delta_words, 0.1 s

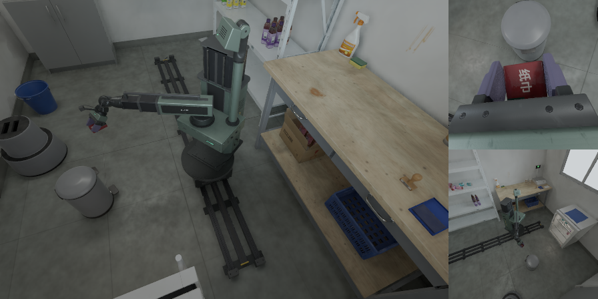R -756 1003 917, -53 66 -53, -71 0 70, 54. Base. Camera 1697, 4 79 61, 100 -5 0

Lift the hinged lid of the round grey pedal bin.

R down 26 tipnear 1 tipleft 1 close 10 B500500500
